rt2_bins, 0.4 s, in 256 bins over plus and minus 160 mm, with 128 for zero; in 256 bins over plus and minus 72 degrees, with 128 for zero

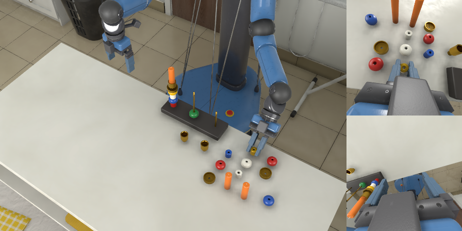R 638 2 206, 0 0 -100, 0 -100 0, 94. L 533 541 24, 70 9 -71, 13 -99 0, 22. Camera 1276 889 1217, -44 -44 -78, -67 74 -4

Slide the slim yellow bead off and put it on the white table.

0 128 128 128 128 128 128 0 128 128 125 128 128 128 202
